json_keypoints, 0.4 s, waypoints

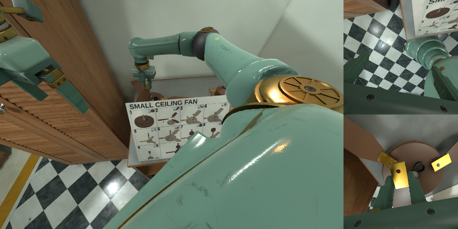R 573 -329 948, 0 -1 -100, -83 -56 0, 25. L 404 -4 1208, 0 0 -100, -89 -46 0, 110. Base. Head -46 54. Camera 106 -52 1396, 40 -42 -81, -72 -70 0
{"right": {"points": [572.4, -328.1, 1068.1, 591.4, -316.4, 948.0, 554.0, -341.6, 948.1]}, "left": {"points": [404.3, -3.9, 1327.8, 346.4, -33.4, 1207.7, 462.2, 25.8, 1207.8]}, "base": [0.0, 0.0, 0.000], "head": [-0.800, 0.950]}

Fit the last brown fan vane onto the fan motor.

{"right": {"points": [517.3, -252.5, 1054.2, 526.2, -249.0, 934.2, 507.5, -256.1, 934.2]}, "left": {"points": [404.0, -3.7, 1328.0, 346.2, -33.2, 1207.9, 461.9, 26.0, 1208.0]}}
